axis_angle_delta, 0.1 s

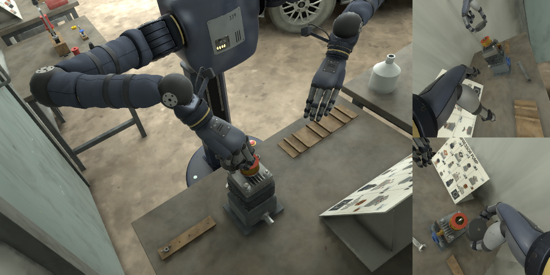R 501 -247 311, 0 0 -100, 87 50 0, 52, tips 15 5 124, 24 73 125, 6 71 125, -10 43 56, -22 42 50. L 440 75 248, 3 -19 -98, -47 87 -18, 96, tips 15 14 122, 21 -109 123, 4 -109 124, -13 -109 121, -28 -107 100. Base. Camera 896 -456 894, -63 25 -74, 52 84 -16

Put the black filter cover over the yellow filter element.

right position: -0.4 3.5 -0.2; rotation: 0.93 -0.05 0.37 0.2; gripper: 3.7; thumb: 0.1 1.2 -0.1; index: -0.1 -0.6 -0.2; middle: 0.0 -0.6 -0.2; ring: 0.0 0.0 0.0; little: 0.1 0.0 0.0
left position: 0.0 0.0 0.0; thumb: 0.0 0.0 0.0; index: 0.0 0.0 0.0; ring: 0.0 0.0 0.0; little: 0.0 0.0 -0.1
base: 0.0 0.0 0.0
